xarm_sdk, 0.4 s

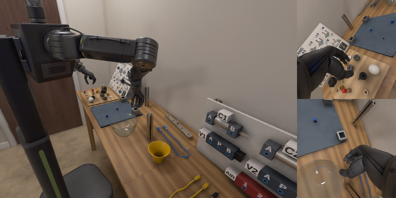R 391 -229 144, -45 -12 -88, 85 24 -47, 26, tips 13 20 104, 18 58 105, 3 58 105, -10 59 102, -23 61 92. L 374 306 160, -1 -2 -100, -80 60 -1, 28, tips 12 -19 105, 20 -60 105, 5 -60 105, -9 -34 56, -18 -33 49. Base. Camera -139 -853 590, 65 62 -44, 69 -72 2
right.set_servo_cartesian([390.7, -228.9, 144.3, -152.0, -0.2, 105.5])
right.set_gripper_position(273)
right.move_thumb(12.7, 19.8, 104.5)
right.move_index(17.7, 58.3, 105.3)
right.move_middle(3.4, 58.4, 105.1)
right.move_ring(-10.4, 59.2, 102.3)
right.move_little(-23.0, 60.6, 91.9)
left.set_servo_cartesian([374.3, 306.4, 160.0, -179.7, -1.1, -127.2])
left.set_gripper_position(298)
left.move_thumb(12.2, -18.9, 104.5)
left.move_index(20.2, -59.7, 105.4)
left.move_middle(5.1, -59.8, 105.1)
left.move_ring(-8.7, -33.9, 55.5)
left.move_little(-18.3, -33.2, 49.4)
base.move(0.0, 0.0, 0.0)

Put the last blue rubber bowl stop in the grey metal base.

right.set_servo_cartesian([383.9, -234.9, 113.2, -150.9, 0.0, 106.1])
right.set_gripper_position(276)
right.move_thumb(12.8, 19.6, 104.5)
right.move_index(17.6, 58.3, 105.0)
right.move_middle(3.4, 58.0, 105.0)
right.move_little(-22.9, 60.5, 91.9)
left.set_servo_cartesian([372.4, 411.8, 169.1, -179.9, -0.8, -130.7])
left.move_thumb(12.3, -18.8, 104.5)
left.move_ring(-8.7, -33.8, 55.4)
left.move_little(-17.6, -33.3, 49.0)
base.move(-0.1, 0.1, 0.0)
